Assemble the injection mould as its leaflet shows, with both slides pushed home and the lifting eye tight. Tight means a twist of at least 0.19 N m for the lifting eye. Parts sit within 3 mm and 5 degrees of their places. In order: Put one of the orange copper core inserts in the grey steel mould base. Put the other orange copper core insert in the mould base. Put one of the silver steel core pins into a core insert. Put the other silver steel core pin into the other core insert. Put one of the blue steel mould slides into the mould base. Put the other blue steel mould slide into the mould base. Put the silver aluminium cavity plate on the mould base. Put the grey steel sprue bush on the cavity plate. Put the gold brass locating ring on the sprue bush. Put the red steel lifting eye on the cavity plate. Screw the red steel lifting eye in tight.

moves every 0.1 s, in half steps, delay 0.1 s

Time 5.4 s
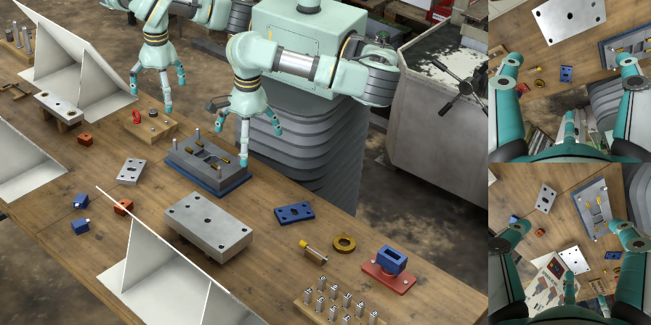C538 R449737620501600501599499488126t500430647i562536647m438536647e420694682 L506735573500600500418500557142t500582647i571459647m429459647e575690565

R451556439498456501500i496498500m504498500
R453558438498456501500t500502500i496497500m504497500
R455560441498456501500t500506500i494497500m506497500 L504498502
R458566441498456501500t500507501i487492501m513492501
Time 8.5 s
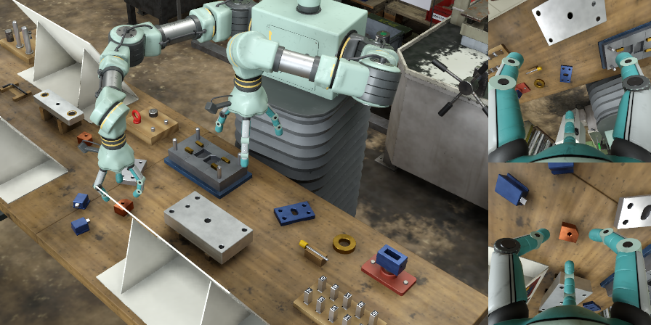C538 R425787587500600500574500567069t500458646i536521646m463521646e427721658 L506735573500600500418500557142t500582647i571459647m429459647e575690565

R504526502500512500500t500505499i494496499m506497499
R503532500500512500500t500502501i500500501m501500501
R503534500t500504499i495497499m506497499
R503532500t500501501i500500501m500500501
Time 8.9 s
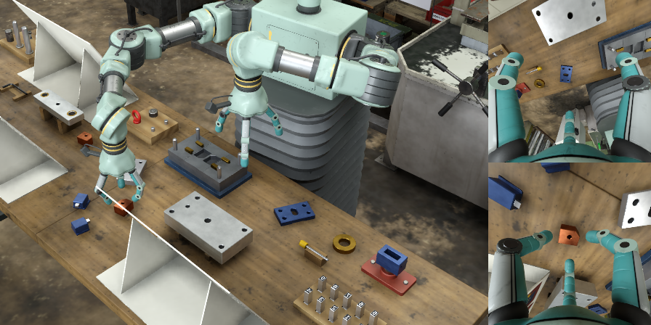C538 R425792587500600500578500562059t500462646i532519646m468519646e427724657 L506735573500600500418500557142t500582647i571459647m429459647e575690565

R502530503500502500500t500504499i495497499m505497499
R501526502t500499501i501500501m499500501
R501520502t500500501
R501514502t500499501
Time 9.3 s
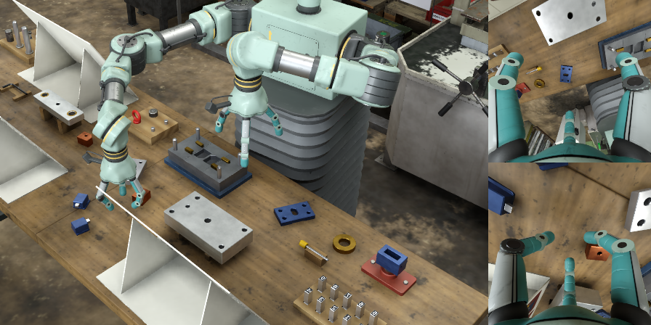C538 R425797587500600500579500561053t500464646i530517646m470517646e427727657 L506735573500600500418500557142t500582647i571459647m429459647e575690565

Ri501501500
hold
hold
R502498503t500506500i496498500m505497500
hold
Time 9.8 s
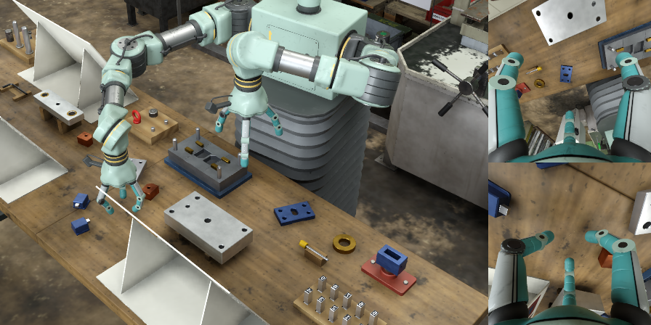C538 R425799586500600500579500561055t500464647i531518647m469518647e427728657 L506735573500600500418500557142t500582647i571459647m429459647e575690565

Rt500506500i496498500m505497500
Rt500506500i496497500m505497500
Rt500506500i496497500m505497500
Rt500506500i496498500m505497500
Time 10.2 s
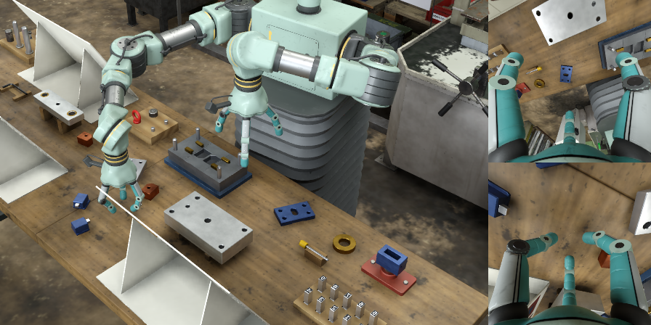C538 R425799587500600500579500561041t500473647i526515647m476514647e427728657 L506735573500600500418500557142t500582647i571459647m429459647e575690565

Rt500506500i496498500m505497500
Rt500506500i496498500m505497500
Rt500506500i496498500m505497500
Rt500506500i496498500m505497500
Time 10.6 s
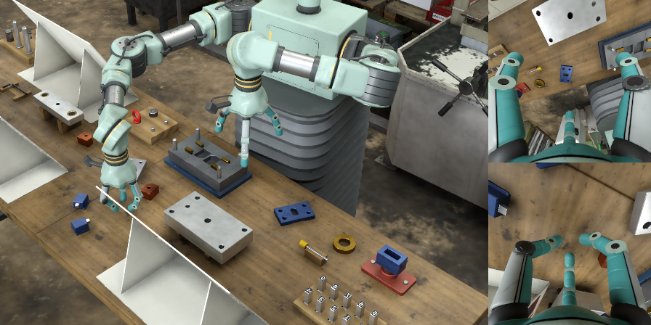C538 R425799587500600500579500561028t500480647i521512647m482511647e427728657 L506735573500600500418500557142t500582647i571459647m429459647e575690565

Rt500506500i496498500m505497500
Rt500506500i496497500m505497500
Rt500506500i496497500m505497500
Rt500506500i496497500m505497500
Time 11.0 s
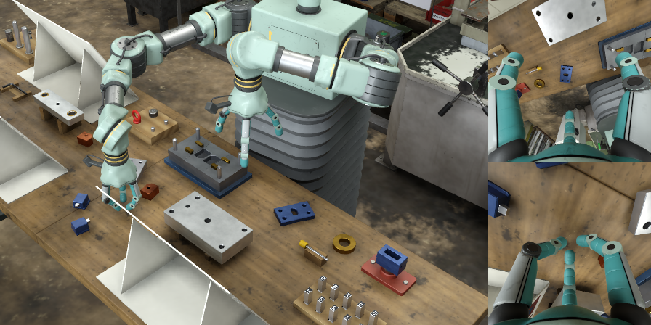C538 R425799587500600500579500561015t500488647i517510647m487507647e427728657 L506735573500600500418500557142t500582647i571459647m429459647e575690565

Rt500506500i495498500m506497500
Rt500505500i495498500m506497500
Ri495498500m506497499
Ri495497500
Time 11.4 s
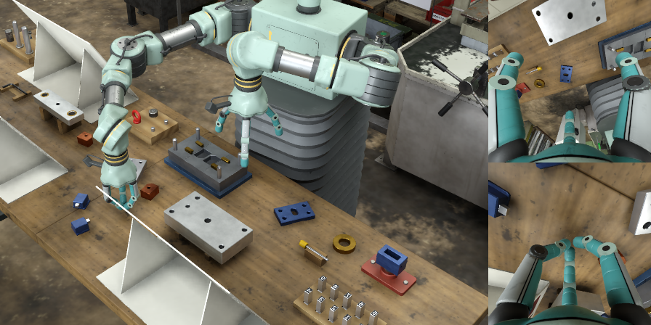C538 R425799587500600500579500561003t500494648i512507647m493505648e427728657 L506735573500600500418500557142t500582647i571459647m429459647e575690565

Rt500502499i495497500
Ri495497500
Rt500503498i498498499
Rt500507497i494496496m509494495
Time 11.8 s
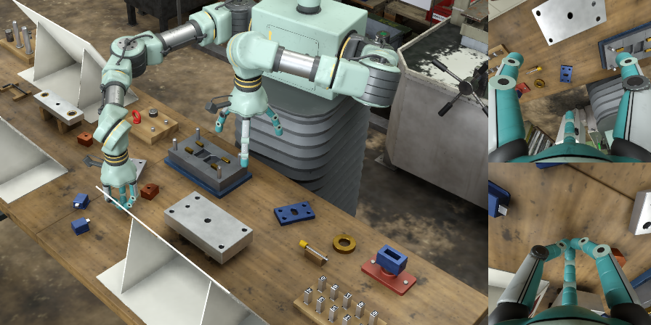C538 R425799587500600500579500561000t500494648i507504647m494504648e427728657 L506735573500600500418500557142t500582647i571459647m429459647e575690565

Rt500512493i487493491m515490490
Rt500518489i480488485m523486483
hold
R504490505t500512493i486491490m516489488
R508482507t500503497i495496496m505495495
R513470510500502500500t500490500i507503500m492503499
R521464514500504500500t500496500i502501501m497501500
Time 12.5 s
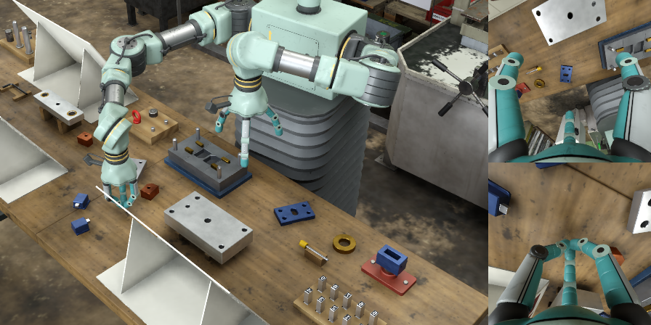C538 R426797587500600500579500561000t500492646i508504646m493504647e427727657 L506735573500600500418500557142t500582647i571459647m429459647e575690565

R530464523500506500500t500489500i508505501m491505500
R540468530500506500500t500496500i504502501m496502500
R545478536500508500500t500489500i510506500m490506500
R550488540500508500500t500497500i503502500m497502500
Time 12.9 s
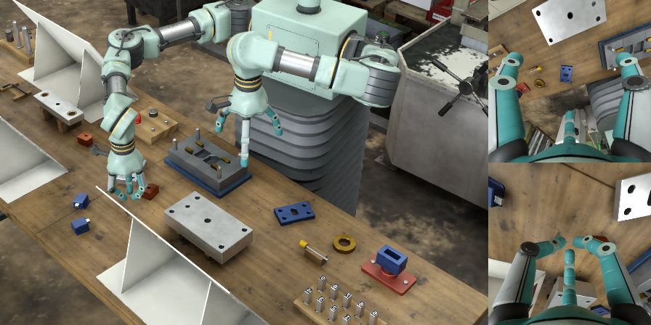C538 R431792591500600500581500558018t500483647i515508647m486508646e424723661 L506735573500600500418500557142t500582647i571459647m429459647e575690565

R554496542500510500500t500490500i509505500m491505500
R554498539500510500500t500497500i503502500m497502500
R550498537500510500500t500490500i509506500m490506500
R544498532502508499500t500497500i503502500m497502500
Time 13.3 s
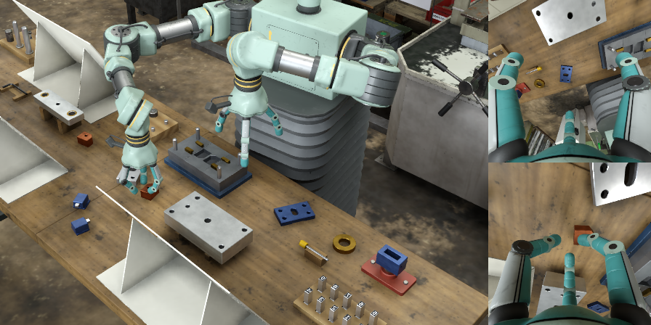C538 R440791597499600500585501553034t500475647i521512647m479512647e422724665 L506735573500600500418500557142t500582647i571459647m429459647e575690565

R535498526502506499500t500490500i509505500m491505500
R524498519t500487500i512506500m489506500
R515498514
R508498507m493504500
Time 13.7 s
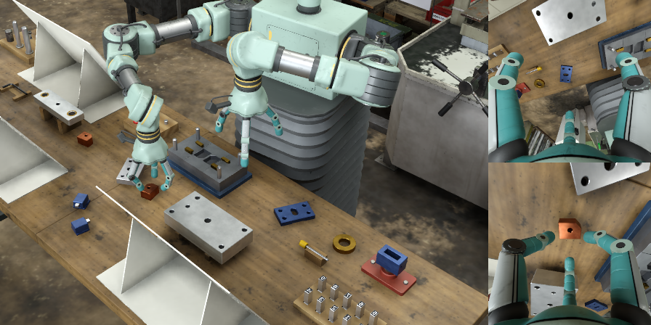C538 R444791601500600500586500551060t500461647i533519647m468519647e421724667 L506735573500600500418500557142t500582647i571459647m429459647e575690565

hold
Ri501501500
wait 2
R501500502
R501502502
R501508502
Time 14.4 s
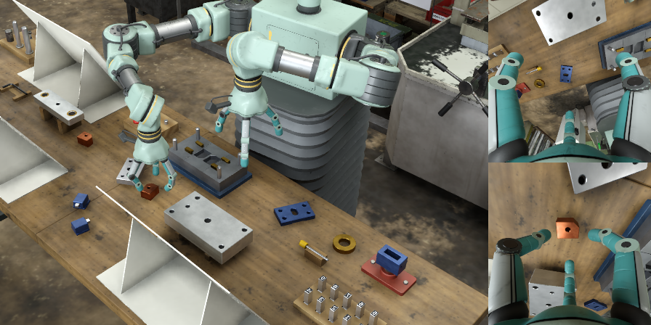C538 R445792601500600501586500551066t500459647i536520647m464521647e421724667 L506735573500600500418500557142t500582647i571459647m429459647e575690565

R503512500
R502516499500502500500
R502518499t500501500i499500500m501500500
R500520500t500505499i493496499m506496499
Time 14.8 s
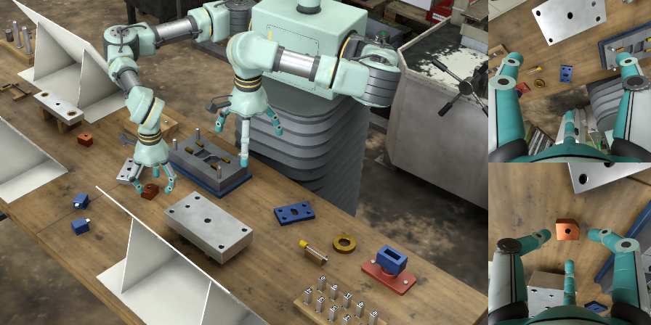C538 R445794601500600501586500551066t500459647i536520647m464521647e421726666 L506735573500600500418500557142t500582647i571459647m429459647e575690565

R500520500t500502500i498499500m502499500
R501518502t500507499i492495498m508495498
R503514500t500499500i502501500m499501500
R503510500
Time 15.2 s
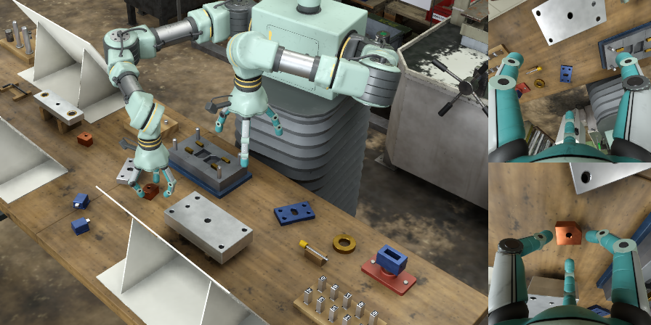C538 R444798600500600501586499550054t500464646i530517646m470517646e421728666 L506735573500600500418500557142t500582647i571459647m429459647e575690565

R501506502
hold
hold
hold
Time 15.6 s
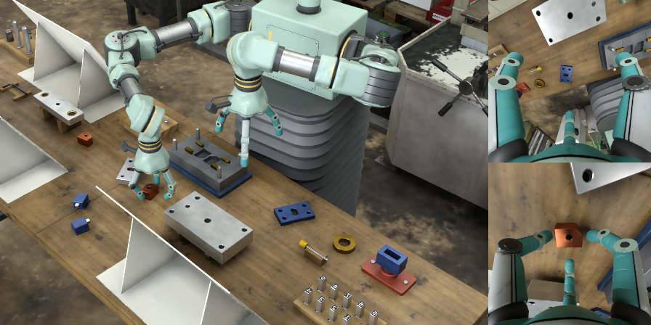C538 R444799600500600501586500550061t500461646i533519646m467519646e421729666 L506735573500600500418500557142t500582647i571459647m429459647e575690565

Rt500504500i496498500m503498500
hold
Rt500501500i499500500m500500501
Rt500504499i495497499m506497499
Rt500501500i499499500m501499500
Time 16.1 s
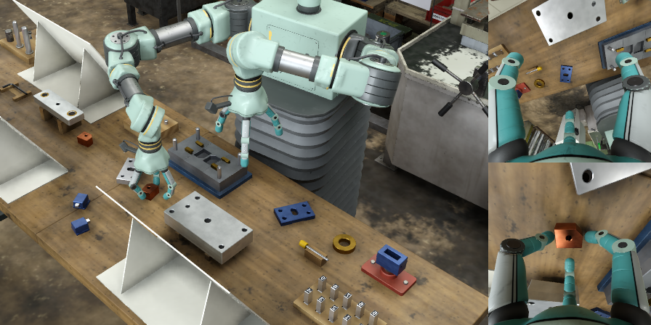C538 R444799600500600501586500550056t500464646i531518646m469518647e421729666 L506735573500600500418500557142t500582647i571459647m429459647e575690565

Rt500506499i493496498m507496498
Rt500501501i499499501m502499501
Rt500501500i497498500m503498500
Rt500507498i491495497m509495497
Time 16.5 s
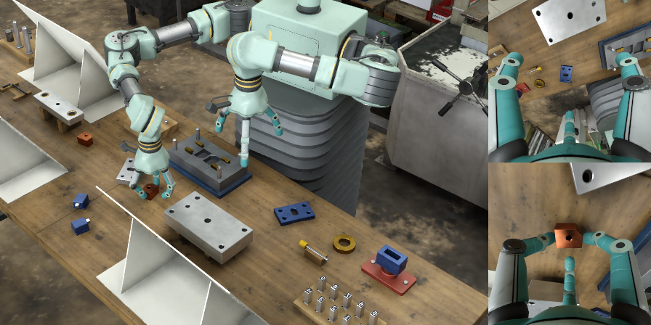C538 R444799600500600501586500550047t500468646i527515646m474515646e421729666 L506735573500600500418500557142t500582647i571459647m429459647e575690565

Rt500513496i483490493m516490493
Rt500515495i482490492m516490492
Rt500515495i485487493m511493495
Rt500511497i493487496m501499501
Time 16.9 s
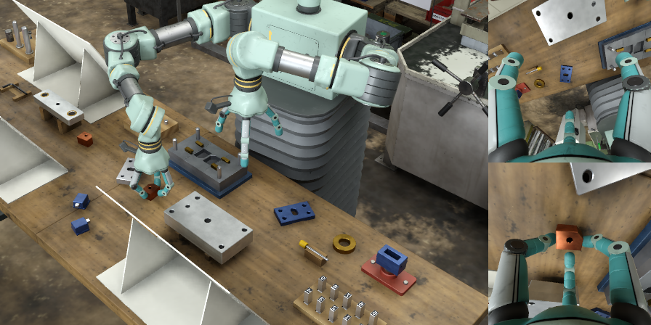C538 R444799600500600501586500550029t500471645i519518645m489506639e421729666 L506735573500600500418500557142t500582647i571459647m429459647e575690565

Rt500507498i499487498m494504504
Rt500505499i501488499m492505505
Rt500504500i502491500m492505504
R501498502t500503500i501493500m493504503
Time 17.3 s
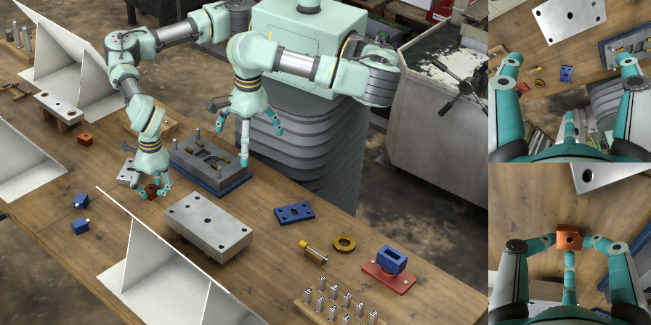C538 R444799600500600501586500550034t500470646i523516646m484509643e421729666 L506735574500600500418500557142t500582647i571459647m429459647e575690565

Rt500503499i500495499
R501498502t500502499i500497499m496503501
R501492502m497502501
R502482503t500501500i500497500m497502501
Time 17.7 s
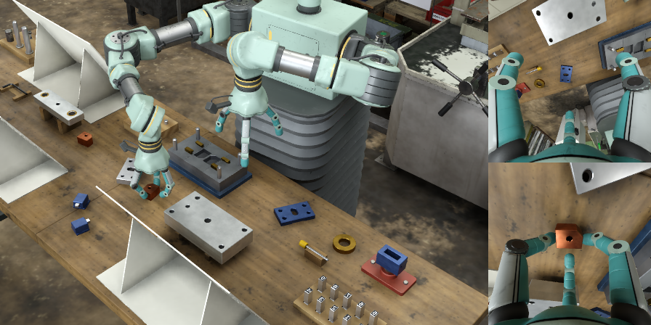C538 R444799600500600501586500550041t500469647i525516646m479512645e421729666 L506735573500600500418500557142t500582647i571459647m429459647e575690565

R502468503
R506456505i500498500
R512444509
R520440513500502500500i501501500m497502501
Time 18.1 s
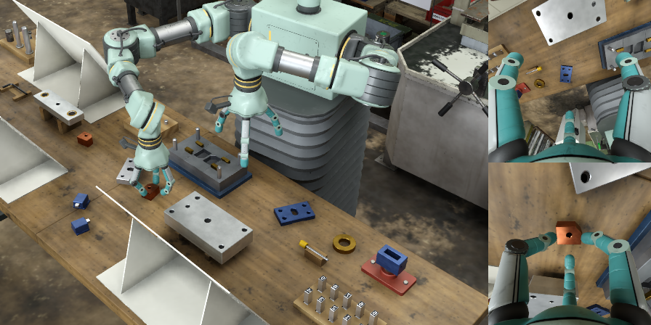C538 R445794601500600500586500550042t500470647i525514647m476514646e421725666 L506735573500600500418500557142t500582647i571459647m429459647e575690565

R530442520500504500500
R542446526500506500500m498501500
R551454531500506500500
R558460534500506500500
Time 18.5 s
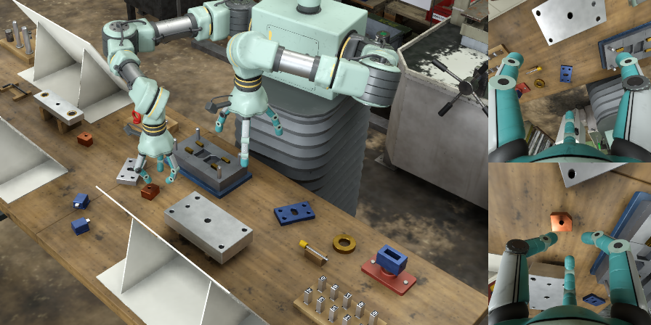C538 R450785604500600500587500549044t500470647i526515647m474515647e420720668 L506735573500600500418500557142t500582647i571459647m429459647e575690565

R559468535500506500500
R560474537500506500500
R562478536500506500500
R565482536500506500500
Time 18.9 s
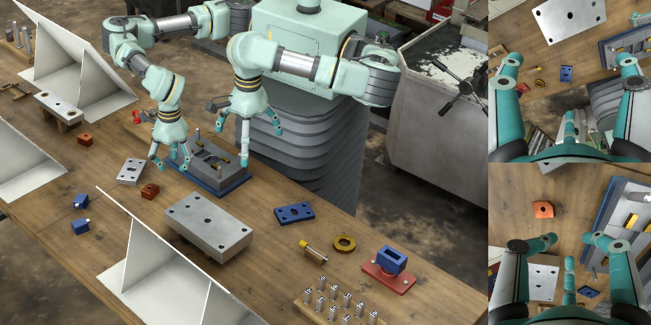C538 R459780609500600500589500545044t500470647i526515647m474515646e421718668 L506735573500600500418500557142t500582647i571459647m429459647e575690565

R565488536502508499500
R565494536
R563500537502508499500
R562502539500506500500
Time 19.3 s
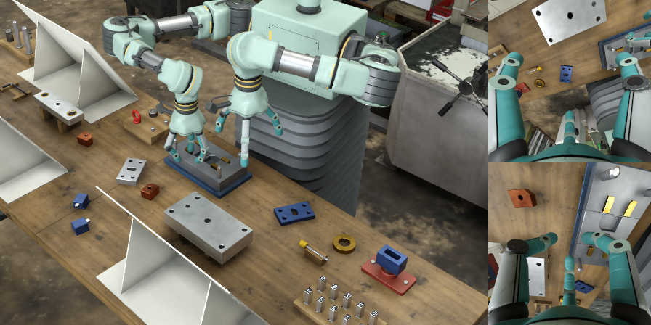C538 R470779615500600500591500542044t500470647i526515647m474515646e422719665 L506735573500600500418500557142t500582647i571459647m429459647e575690565

R562504539500506500500
R559506538500506500500
R552512533
R543518528500504500500
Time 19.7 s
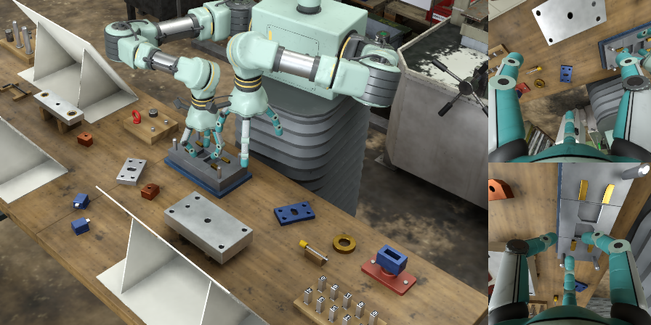C538 R480780621500600500592500538044t500470647i526515647m474515646e424721661 L506735573500600500418500557142t500582647i571459647m429459647e575690565

R528522521500504500500
R516520515
R509514508
hold
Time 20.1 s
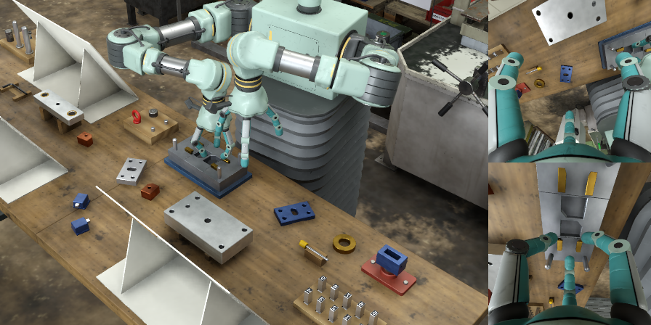C538 R485783624500600500593500536044t500470647i526515647m474515646e425724660 L506735573500600500418500557142t500582647i571459647m429459647e575690565

R501500502
hold
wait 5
R493492498
R487486492500498500500
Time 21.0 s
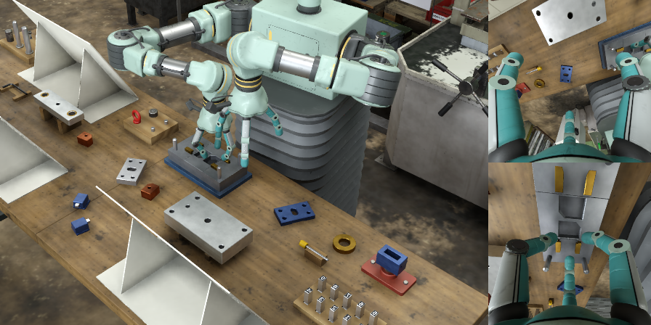C538 R485784624500600500593500536044t500470647i526515647m474515646e425724660 L506735573500600500418500557142t500582647i571459647m429459647e575690565

R474476485
R464472479500496500500t500498500i501501500m498501500
R448476471500496500500
R436486465500494500500t500496500i503502500m497502500
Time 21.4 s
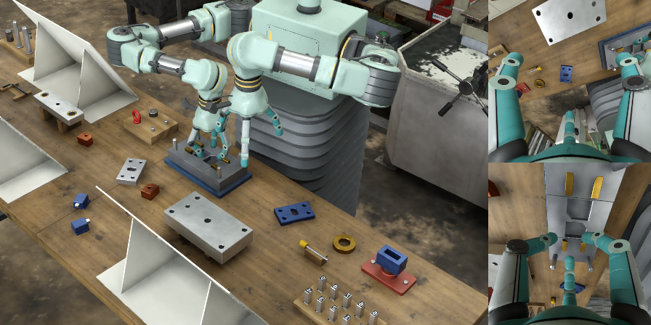C538 R480781621500600500593500538046t500469647i527515647m473516646e423721663 L506735573500600500418500557142t500582647i571459647m429459647e575690565

R428494461500492500500t500496500i504503500m496502500
R426500461500492500500
R424502459500492500500t500495500i505503500m495503500
R426504461500492500500
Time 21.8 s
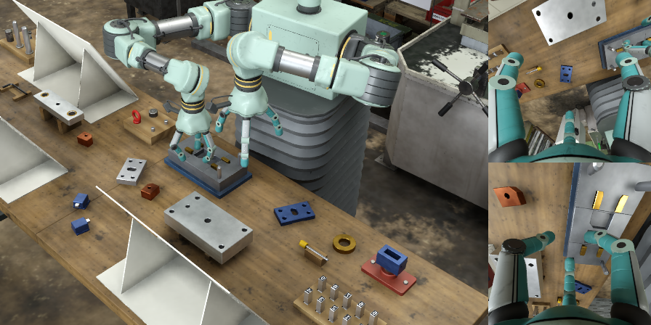C538 R468780615500600501591500542055t500465647i531518647m469518647e421719667 L506735573500600500418500557142t500582647i571459647m429459647e575690565

R424510459498494501500
R426516458498494501500
R430528457498494501500
R434538459498494501500
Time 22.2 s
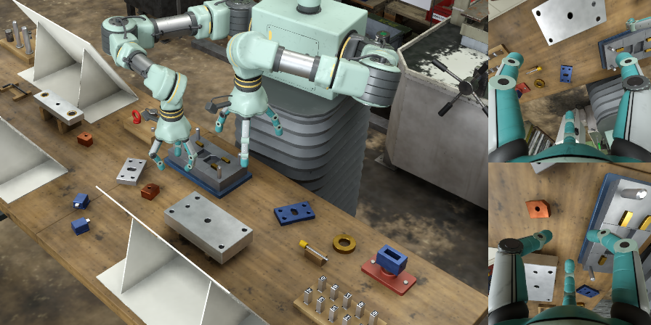C538 R455782608500600501589499545062t500461647i534520647m466520647e420720668 L506735574500600500418500557142t500582647i571459647m429459647e575690565

R444548462498494501500
R454556469
R469560478
R483560488
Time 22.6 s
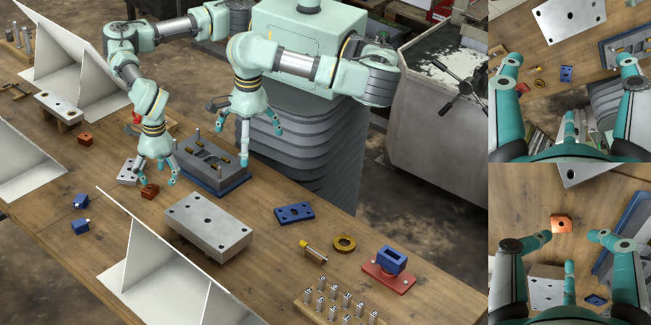C538 R446791601500600501588499548062t500461647i534520647m466520647e421725667 L506735573500600500418500557142t500582647i571459647m429459647e575690565

R492550496
R498536501
R500520503
R501508502
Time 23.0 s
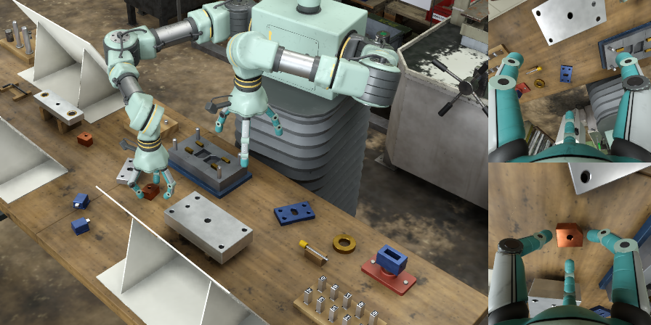C538 R444799600500600500588500548062t500461647i534520647m466520647e421729666 L506735573500600500418500557142t500582647i571459647m429459647e575690565

hold
Rt500504500i497498500m504498500
R503496500500498500500t500505499i494497499m505497499
Rt500503500i497498500m502498500
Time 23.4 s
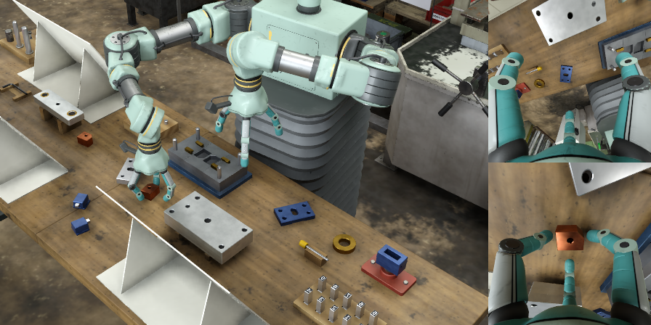C538 R444800600500600500588500548056t500464647i531518647m469518646e421729666 L506735573500600500418500557142t500582647i571459647m429459647e575690565

Rt500505499i494496499m506496499
Rt500500501i501500500m500500501
Rt500503500i497498500m502499500
Rt500504500i500500501m504498500
Rt500505500
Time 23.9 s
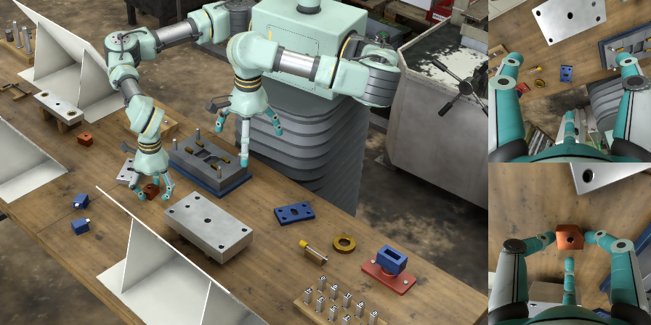C538 R444800600500600500587500549050t500467647i529516647m471516646e421729666 L506735573500600500418500557142t500582647i571459647m429459647e575690565

Rt500505500i501501500m504498500
Rt500499500m504498500
R502498503t500499500
Rt500506498i491494497m506497498
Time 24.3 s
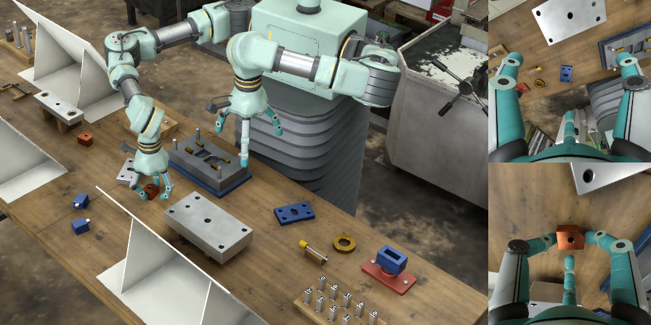C538 R444800600500600500587500549045t500470647i529517647m476513646e421729666 L506735573500600500418500557142t500582647i571459647m429459647e575690565

Rt500514496i483490494m512493494
Rt500518493i478487491m518490491
R501494502i481486491m513492493
R501490502t500517493i483482491m508495496
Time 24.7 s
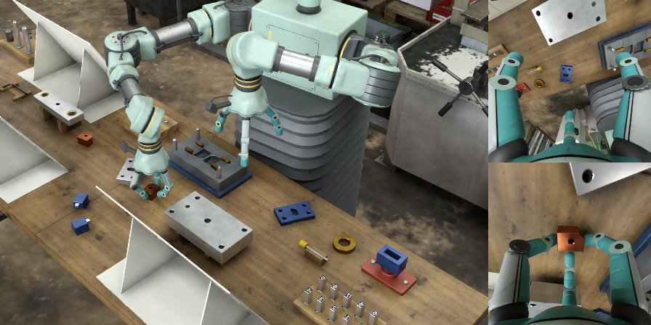C538 R444800600500600500587500549028t500474646i522519646m490506640e421729666 L506735574500600500418500557142t500582647i571459647m429459647e575690565

R501486502i485480491m504498499
R501482502
R501480502i486479491
R502478503
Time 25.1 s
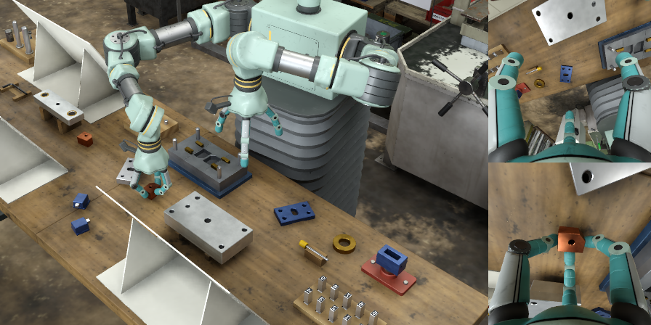C538 R444798600500600500587500549027t500474646i522519646m492505640e421728666 L506735573500600500418500557142t500582647i571459647m429459647e575690565

R502478503i486478491
R502478503
R501484502
Ri485478490m503499498
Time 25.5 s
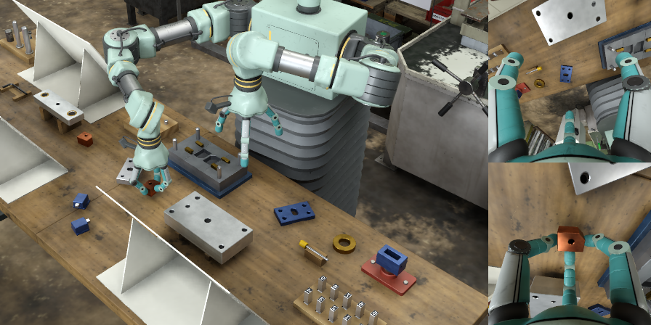C538 R444796600500600500587500549027t500474646i523518646m492505640e421727666 L506735573500600500418500557142t500582647i571459647m429459647e575690565

hold
Ri486477490
hold
Rm502500499
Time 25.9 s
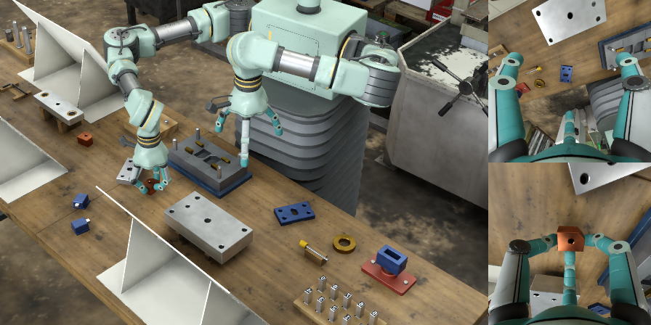C538 R444795600500600500587500549027t500473646i524517646m493505640e421726666 L506735573500600500418500557142t500582647i571459647m429459647e575690565

R504492502
R505486504500502500500
R509474506
R513462510501504502500i485477489m501500500
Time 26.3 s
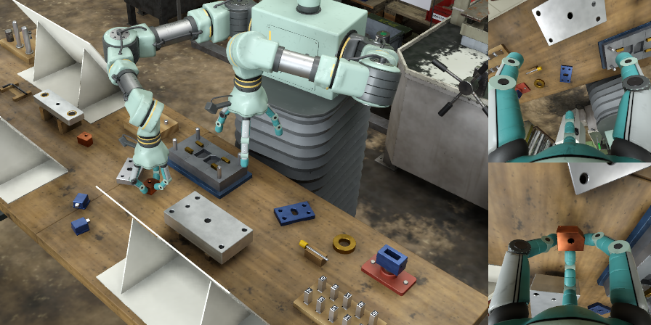C538 R444794600500600500588500548027t500473646i525516646m493505640e421726667 L506735573500600500418500557142t500582647i571459647m429459647e575690565

R521452514501506502500
R531448522501508502500
R542450526501508502500
R550456530502508503500
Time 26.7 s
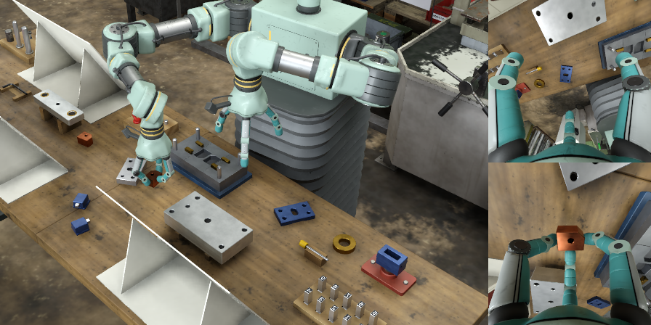C538 R448788603500600501589500545028t500473646i526516646m493505640e421721667 L506735573500600500418500557142t500582647i571459647m429459647e575690565

R557462532502506503500
R561468534502506503500m500499500
R565472536501506502500
R564478539501508502500
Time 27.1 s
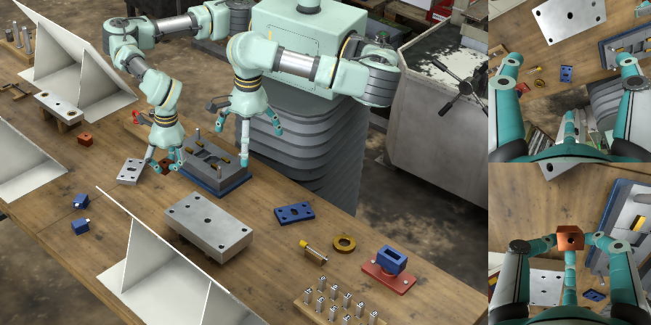C538 R457782608498600502591501542028t500473646i526516646m493505640e421718666 L506735573500600500418500557142t500582647i571459647m429459647e575690565

R564484539501508502500
R566490541501508502500
R567494539503508500500
R569498538503508500500
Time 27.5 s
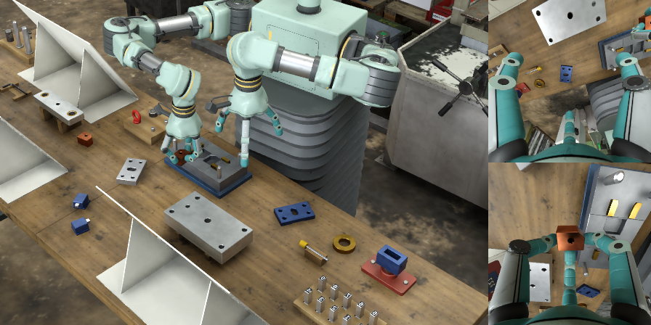C538 R467780614497600502593502537028t500473646i526516646m493505640e423718664 L506735573500600500418500557142t500582647i571459647m429459647e575690565

R566502538503508500500
R563508537501506502500
R558514537501506502500
R547522532
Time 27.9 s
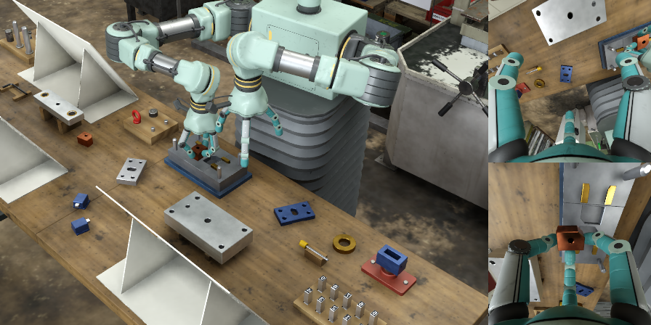C538 R478781620496600503594502533028t500473646i526516646m493505640e425721660 L506735573500600500418500557142t500582647i571459647m429459647e575690565

R532524523
R519524516m499500500
R510516510
R505508506i482480489m503497497
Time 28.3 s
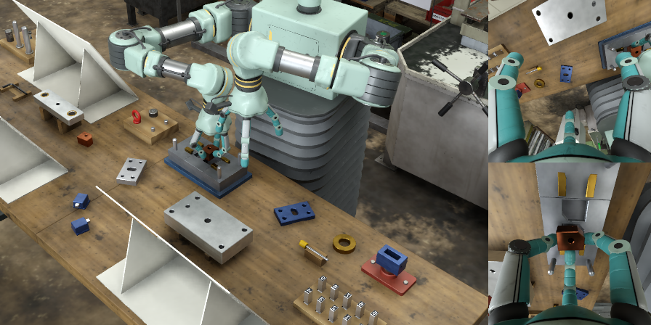C538 R484785624496600504595503532028t500473646i526516646m492505640e426724658 L506735573500600500418500557142t500582647i571459647m429459647e575690565

hold
Ri483478489m501500500
Rm499501501
hold
